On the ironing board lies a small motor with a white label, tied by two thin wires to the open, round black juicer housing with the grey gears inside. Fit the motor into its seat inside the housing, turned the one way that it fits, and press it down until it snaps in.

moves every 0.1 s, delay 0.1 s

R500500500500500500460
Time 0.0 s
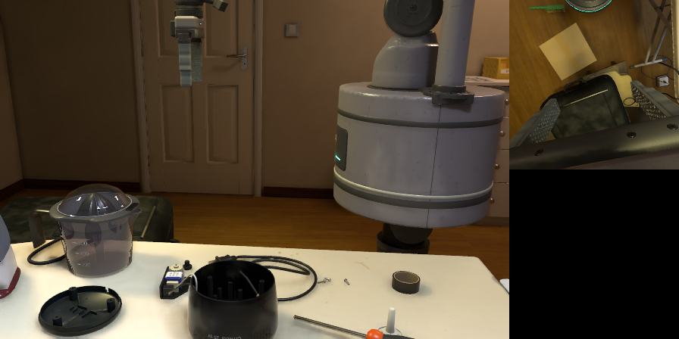C516 R460526535500600500492500400110e527418518

R501502488500495500460
R502505469500487500460
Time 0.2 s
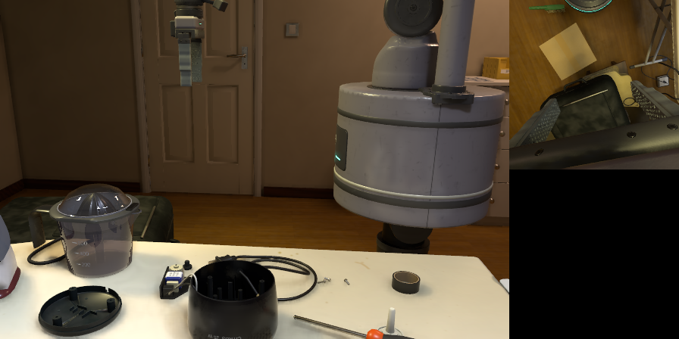C516 R460527534500600500493500400110e527418518

R502508453500481500500
R503510444500477500500
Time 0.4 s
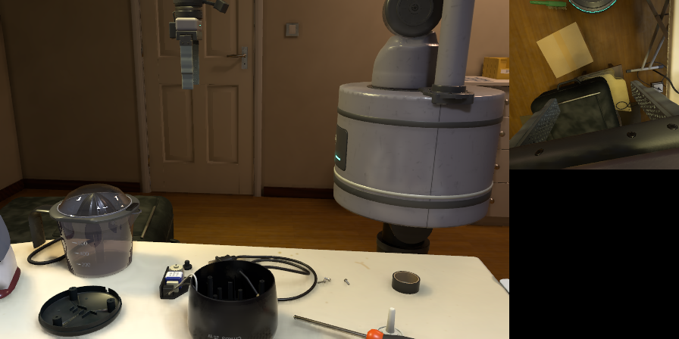C516 R460528526500600501505501400106e527417515

R503512440499475500460
R504513438499475500472
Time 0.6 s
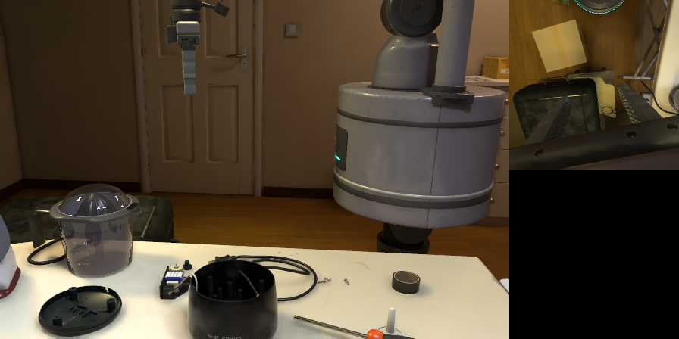C516 R461530514500600501523501403063e526417510

R504514439499475500500
R504515439499475500500
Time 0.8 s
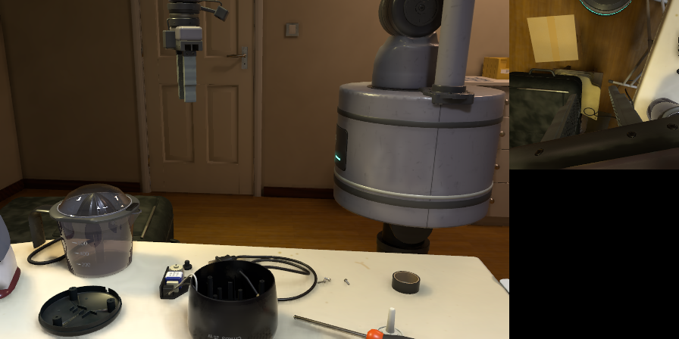C516 R462533500500600501541501409046e526417504

R503516440499474500500
R502517440499474500500
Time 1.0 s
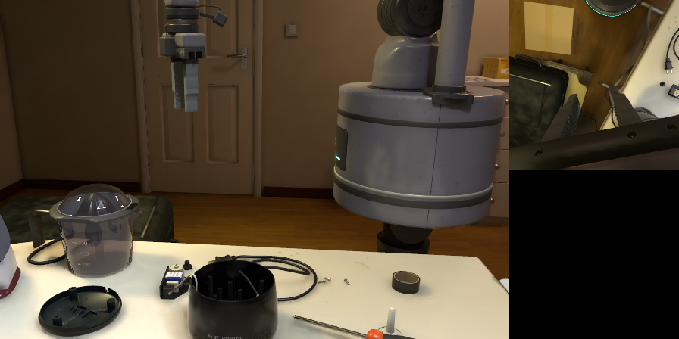C516 R462537487500600501557501418046e525419497

R503519440498475500500
R503521441498475500500
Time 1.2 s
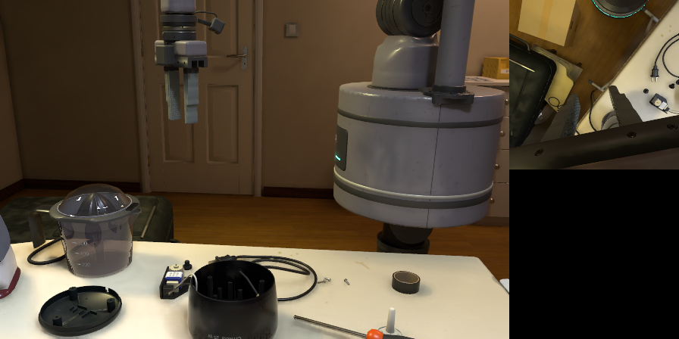C516 R463541474500600501572501431046e523421491

R503523442499475500500
R503525442499474500500
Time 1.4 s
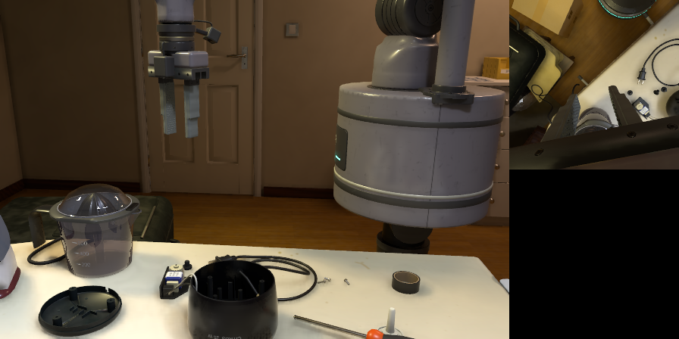C516 R463545461500600501584501446046e521425484

R502528443498474500500
R502531445498475500500
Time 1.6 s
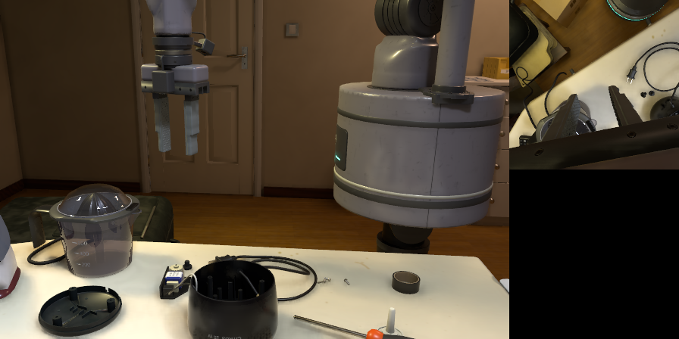C516 R464551449500600501593500464046e519430476

R502535449499475500500
R503539453499476501500
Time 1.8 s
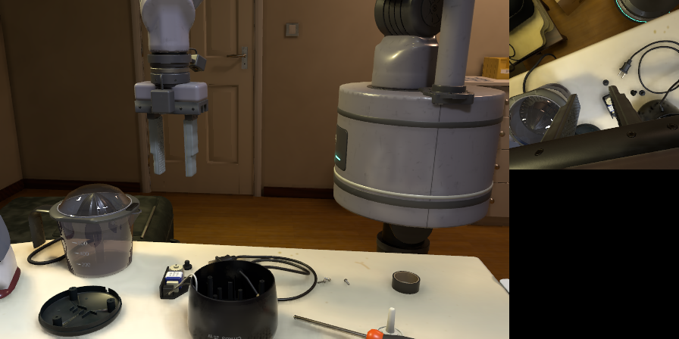C516 R465558437501600501598500482046e517437469

R502539461498483501500
R501535472
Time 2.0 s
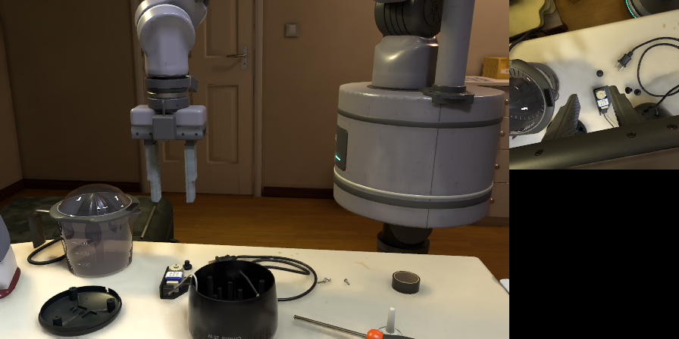C516 R466567427500600502600500499046e516445462

R500524484
R499511494499500501500
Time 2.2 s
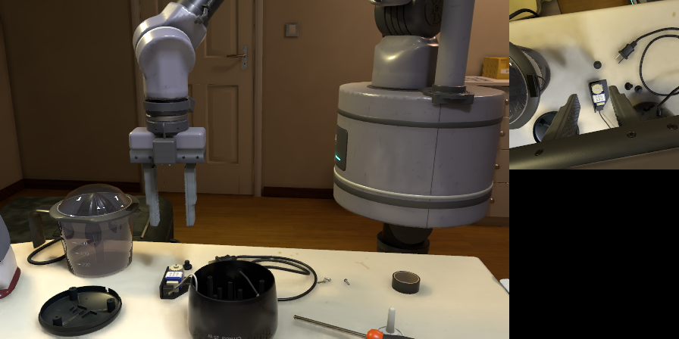C516 R466574422500600501600500502046e515452458

hold
R500500501499500500500
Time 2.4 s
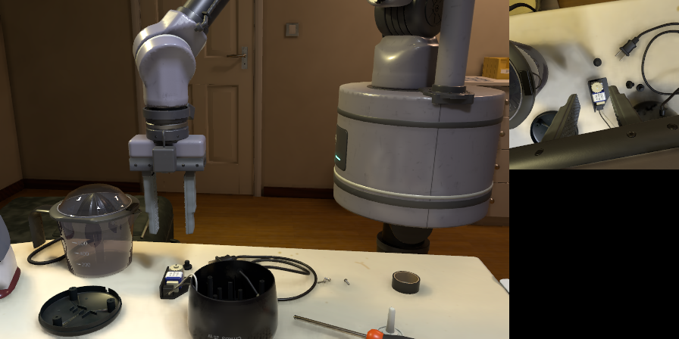C516 R466575421500600501600500502046e515455457

hold
R499500500500500500494
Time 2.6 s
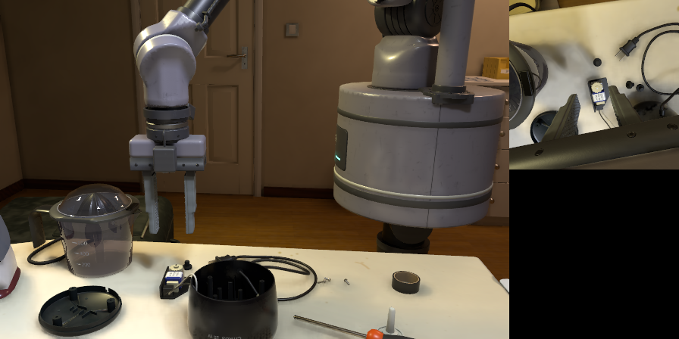C516 R466575422500600500600500502046e515455457

R500501494
R501502485
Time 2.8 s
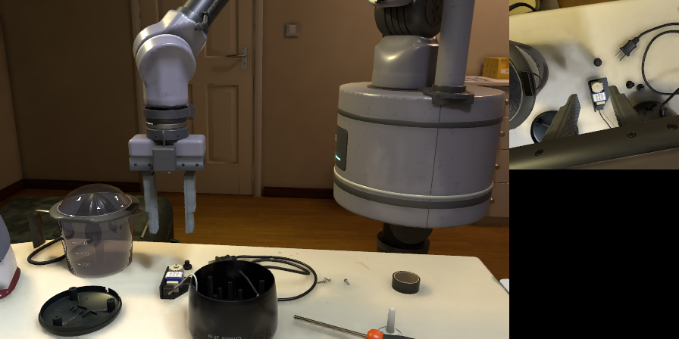C516 R466575421500600500600500502046e515455457

R501509481500501500500
R501519482
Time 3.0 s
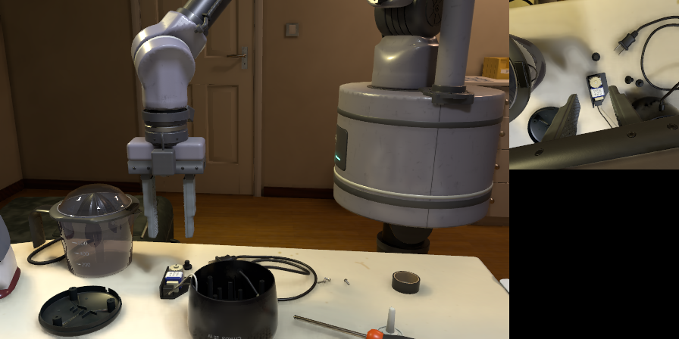C516 R466576417500600500600500502040e515456455

R500527488499501500500
R500531494
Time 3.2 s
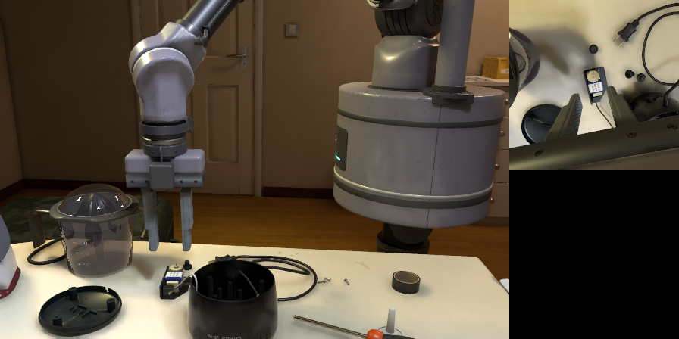C516 R466581414500600501600500501040e515461453

R500530498
R500526499
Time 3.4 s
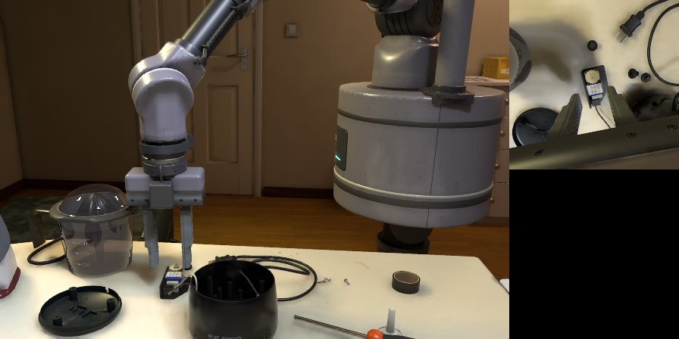C516 R466588413501600500600499501040e514467452

R500520500
R500514500
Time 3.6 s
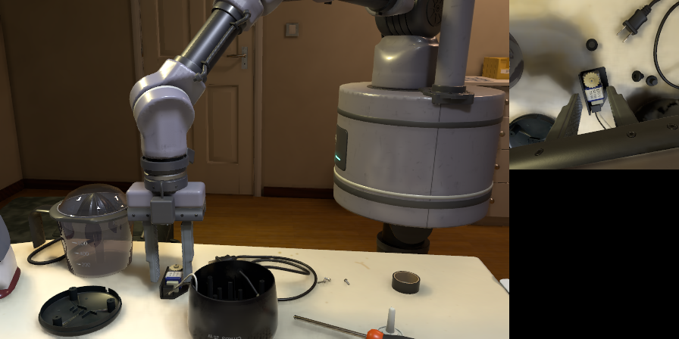C516 R466593413501600500600499501040e513472451

R500508500
hold
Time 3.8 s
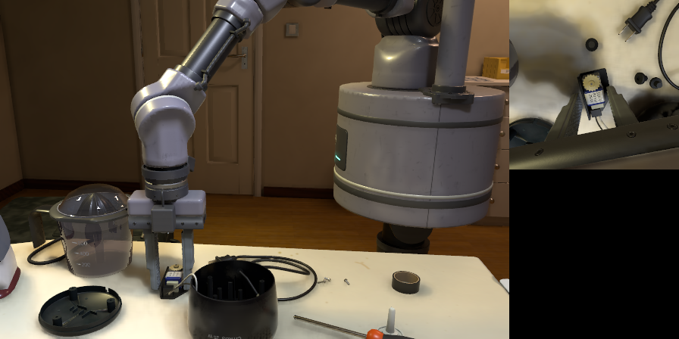C516 R466595413500600500600500501040e513475451

hold
R500500500500500500460
hold
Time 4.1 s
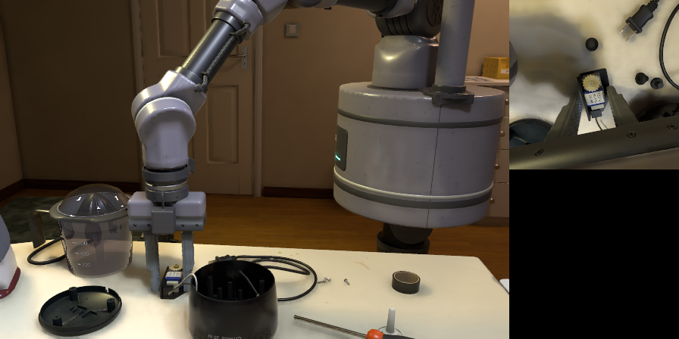C516 R466596413500600500600500501040e513475451

hold
hold
hold
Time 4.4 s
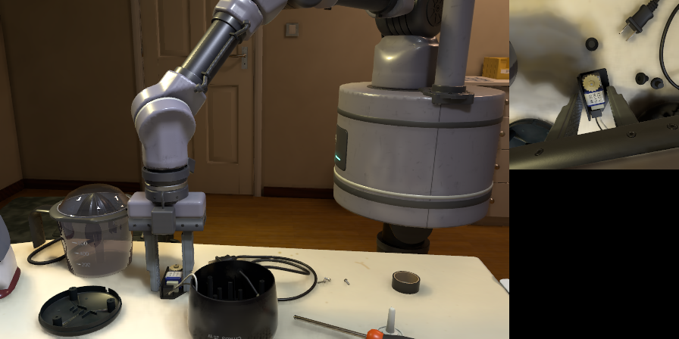C516 R466596413500600500600500501034e513476451

hold
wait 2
R500487500
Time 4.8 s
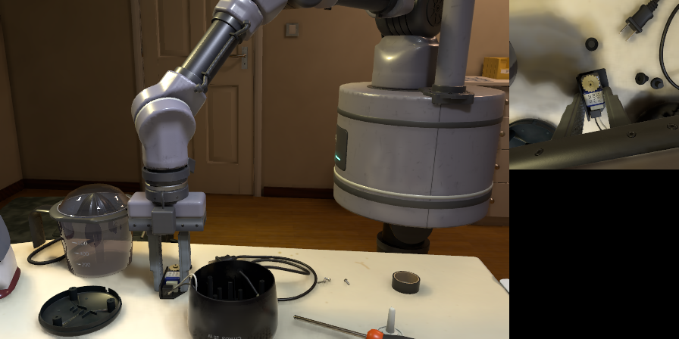C516 R466596413500600500600500501029e513476451

R500474500500499500500
R502468499500490500500
